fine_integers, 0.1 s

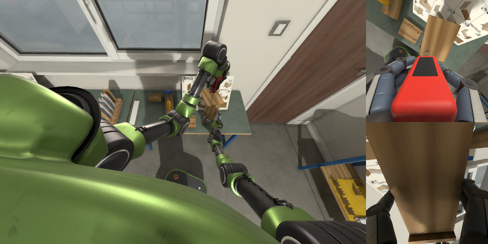R 662 35 131, 74 67 2, -67 74 0, 116, tips 0 -70 145, 12 63 147, -12 64 147. L 648 63 423, 0 3 -100, 78 -62 -1, 35, tips 0 25 144, 12 -29 146, -12 -26 146. Base. Camera 90 26 956, 43 19 -88, 40 -92 0
66240,3516,13076,-5683,14782,5787,11608,0,-6967,14545,1152,6345,14737,-1151,6358,14735,64752,6253,42291,-28109,-13539,-230,3513,0,2501,14387,1152,-2852,14630,-1151,-2592,14598,0,0,0

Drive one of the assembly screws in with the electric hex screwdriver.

66368,3528,13002,-5746,14772,5877,10104,0,-3087,14986,1152,2166,14790,-1151,2182,14790,64730,6316,41017,-28206,-13166,-89,2045,0,-1250,12437,1152,556,13317,-1151,613,13383,-11,-11,-2
